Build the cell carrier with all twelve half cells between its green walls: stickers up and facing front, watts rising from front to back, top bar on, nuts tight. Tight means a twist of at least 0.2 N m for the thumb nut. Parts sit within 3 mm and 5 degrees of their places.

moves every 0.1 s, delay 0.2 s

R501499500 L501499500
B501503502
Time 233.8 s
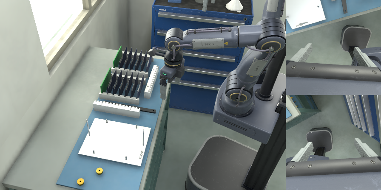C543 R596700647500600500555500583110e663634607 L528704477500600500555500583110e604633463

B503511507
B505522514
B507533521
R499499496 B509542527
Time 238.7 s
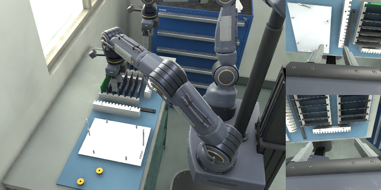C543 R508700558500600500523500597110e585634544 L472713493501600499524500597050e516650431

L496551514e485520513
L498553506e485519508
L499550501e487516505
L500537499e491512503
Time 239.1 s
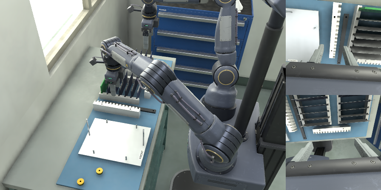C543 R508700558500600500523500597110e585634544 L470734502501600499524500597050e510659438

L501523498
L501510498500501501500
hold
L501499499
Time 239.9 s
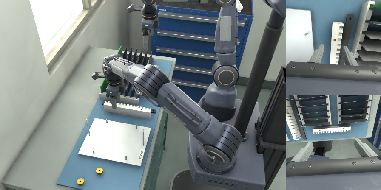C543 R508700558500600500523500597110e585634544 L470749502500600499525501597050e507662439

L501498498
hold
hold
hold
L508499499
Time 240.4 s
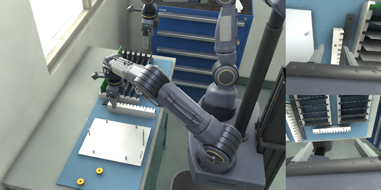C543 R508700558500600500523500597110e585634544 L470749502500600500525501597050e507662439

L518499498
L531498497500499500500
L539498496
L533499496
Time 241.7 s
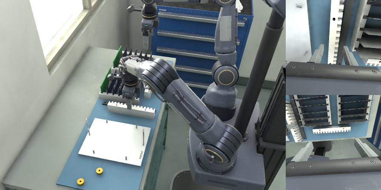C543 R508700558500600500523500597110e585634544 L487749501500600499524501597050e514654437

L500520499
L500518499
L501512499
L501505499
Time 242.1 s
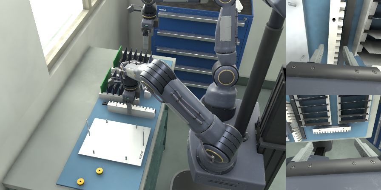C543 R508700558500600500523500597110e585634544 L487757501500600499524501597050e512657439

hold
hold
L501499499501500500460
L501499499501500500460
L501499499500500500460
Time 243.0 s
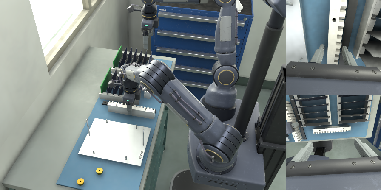C543 R508700558500600500523500597110e585634544 L487758501500600500524500597032e511657439

L501500499500500500500
hold
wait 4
L501491499
L500480499
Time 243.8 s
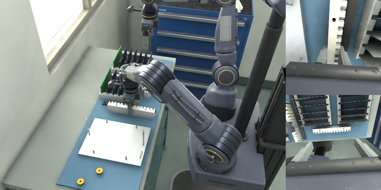C543 R508700558500600500523500597110e585634544 L487758501500600500524500597028e511657439

L499463497e506489487
L498451492
L495449482
L492451473
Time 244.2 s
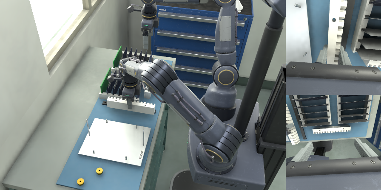C543 R508700558500600500523500597110e585634544 L487745499500600500524500597028e514652434

L490460463
L488471456
L485481450
L485488448
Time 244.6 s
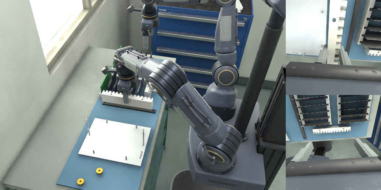C543 R508700558500600500523500597110e585634544 L482728484500600500524500597028e520645420

L485493446
L485497445
L484499446
L484501446
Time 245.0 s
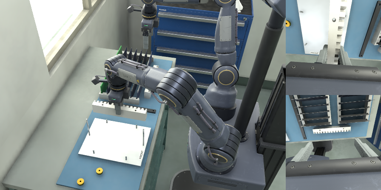C543 R508700558500600500523500597110e585634544 L475725462500600500524500597028e525642407

L486510452
L488523457e496506483
L492536471
L497543485
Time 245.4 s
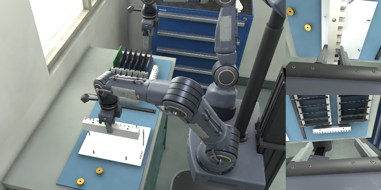C543 R508700558500600500523500597110e585634544 L468731441500600500524500597028e526643398

L500537495
L501523499
L501510500
L502502500
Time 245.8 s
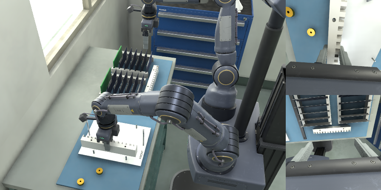C543 R508700558500600500523500597110e585634544 L466746437500600500524500597028e521647397

hold
hold
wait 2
L501498501
hold
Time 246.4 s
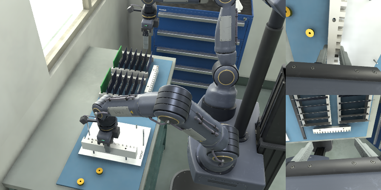C543 R508700558500600500523500597110e585634544 L467747437500600500524500597028e520647397

hold
hold
L501503500
L501508500
L501511500
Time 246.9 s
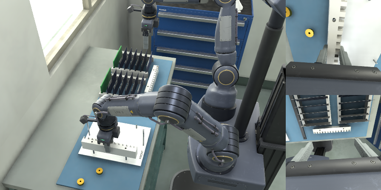C543 R508700558500600500523500597110e585634544 L466748437500600500524500597028e520647398

L501511500
L501512500
L501512500
L501507500
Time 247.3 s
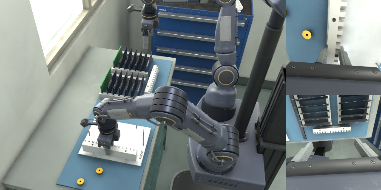C543 R508700558500600500523500597110e585634544 L466754437500600500524500597028e517649399

hold
hold
L501501499500500500518
hold
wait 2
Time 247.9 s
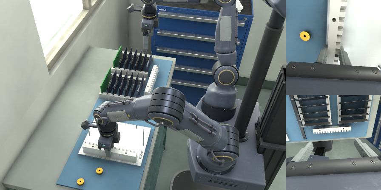C543 R508700558500600500523500597110e585634544 L467755437500600500524500597028e516650399

L501500500
hold
hold
hold
R502499500500493500460 L501491500
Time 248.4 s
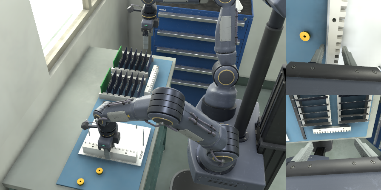C543 R508700558500600500523500597110e585634544 L467756437500600500524500597046e516650399

R503499500500486500460 L501481500
R505499500500481500460 L501467500
R505500500500478500500 L501456499
R505500501500477500460 L501448499
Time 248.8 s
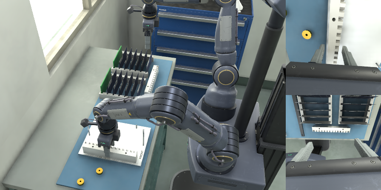C543 R509700558500600500505500600099e586634544 L467748437500600500524500597046e520647398

R504500501500477500460 L502446498500501500500
R504500501500476500500 L504446496501503501500
R505501500500476500500 L507449492503505501500
R505503500500477501500 L512452486505508502500
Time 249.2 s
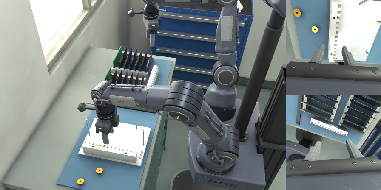C543 R510700558501600500470500595052e587634544 L467725436499600501526500597046e530641396

R505505500500477501500 L516455481506511503540
R505506501500476500500 L519464477507513505540
R505508501500476500500 L521475475507515505540
R504511500500477500500 L521484475507515506540
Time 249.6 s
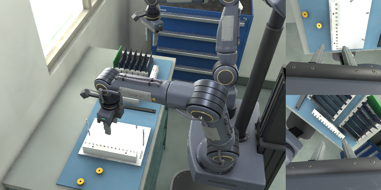C543 R512702559500600500438500579045e589634544 L473707429495599510541493591046e546636389

R504515500500477500500 L522488475508515507540
R504520501500477500500 L521493475507515507539
R505525501501477500500 L521497475507516507500
R505535501501478500500 L521498474507515508500
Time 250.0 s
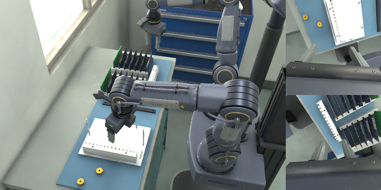C543 R513709559500600500415500553045e589634545 L482701418489597523561488578100e564633387

R504544500500481500500 L522498474506515509500
R503549500500487501500 L523498474506515510500
R502551500500492501500 L522499474506515510500
R502548500 L521499475505514510500
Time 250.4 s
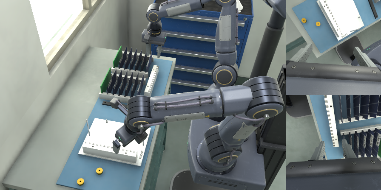C543 R515727559500600500404500527045e584635547 L491701407483592536578490561110e578632389

R501545500 L521499476505513510500
R501535500 L518498480504511508500
R501522500 L513499486503508506500
R501509500 L506499493501504503500
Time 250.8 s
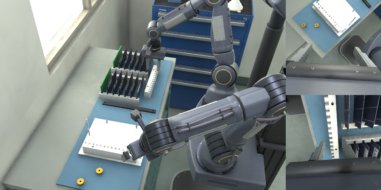C543 R515747559500600500403500524045e575639550 L499700396479586547589498545110e585633391

hold
hold
L501500500
hold
hold
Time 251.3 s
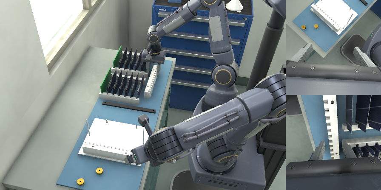C543 R515749559500600500403500525045e574639551 L500700395478585549591500542110e585633391

R501499500 L502500499
R501498500
hold
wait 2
R501504500
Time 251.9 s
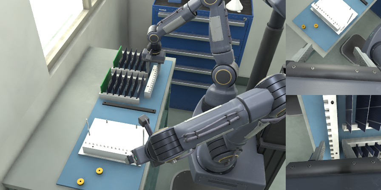C543 R515749559500600500403500525045e574639551 L500700394478585548591500542110e585633391

R501510500
R501516500
R501520500
R501518500
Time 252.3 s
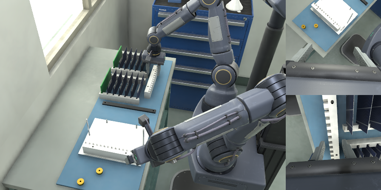C543 R515753559500600500403500525045e572640552 L500700394478585548591500542110e585633391

R500512500
R501506500
hold
hold
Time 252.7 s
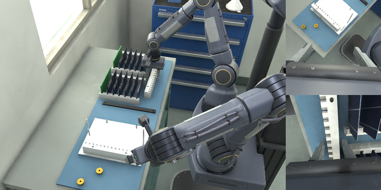C543 R515759559500600500403500525045e568643553 L500700395478585548591500542110e585633391

R501499500500500500460
R501499500500500500460
R501499500500500500460
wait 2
R500499500500500500469
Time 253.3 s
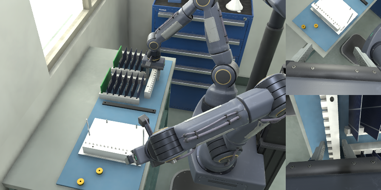C543 R515759559500600500403500525031e568643553 L500700395478585548591500542110e585633391

hold
hold
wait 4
R501491500
R501480500
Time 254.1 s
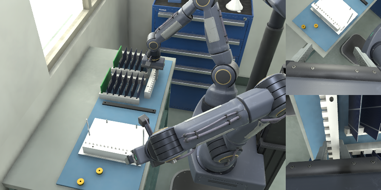C543 R515759559500600500403500525028e568643553 L500700395478585548591500542110e585633391

R501464499
R500451498500501500500
R497448490500505500500
R493452480500510500500
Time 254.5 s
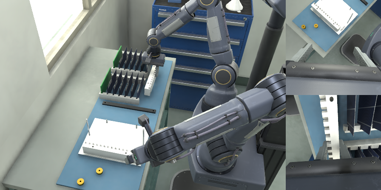C543 R515748559500600500403500525028e576638550 L500700395478585548591500542110e585633391

R489466467499517500500
R485481457499523500500
R483493453500524500500
R482497451500525501500
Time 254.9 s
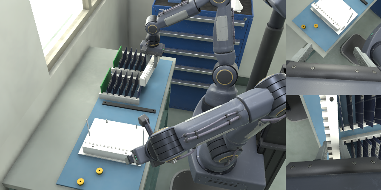C543 R511731549500600500410500543028e579636546 L500700394478585548591500542110e585633391

R483499453499525501500
R483499452499526500500
R483498452499526500500
R483498452499526501500
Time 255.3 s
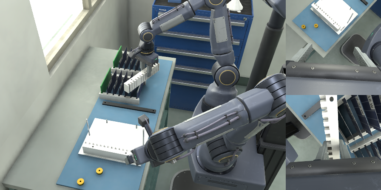C543 R503730528500600501432500574028e569636541 L500700394478585548591500542110e585633391

R484498453499525501500
R484499453500525501500
R484500453500525501500
R484502453499525500500
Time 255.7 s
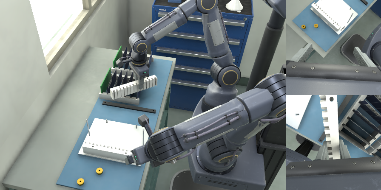C543 R494730508500600500465500594028e559638532 L500700394478585548591500542110e585633391

R483507454499525500500
R483513454500525501500
R486523461500521501500
R490531469499516501500
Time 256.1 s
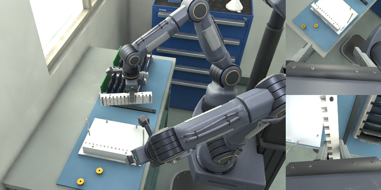C543 R486733487501600500503500600028e547642518 L500700394478585548591500542110e585633391

R494530483499510501500
R499520496
R501510501
hold
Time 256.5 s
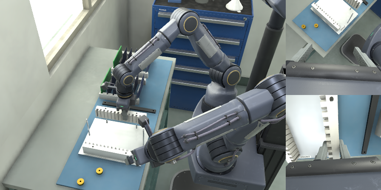C543 R482745476500600500524500597028e540647510 L500700394478585549591500542110e585633391

R501498501
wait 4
R501498502
hold
hold
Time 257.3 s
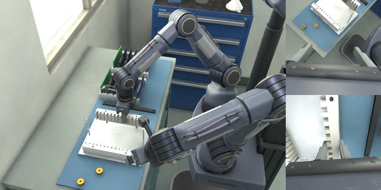C543 R482747476500600500523500597028e540647510 L500700394478585549591500542110e585633391

hold
R501503500
R501508501
R501511501
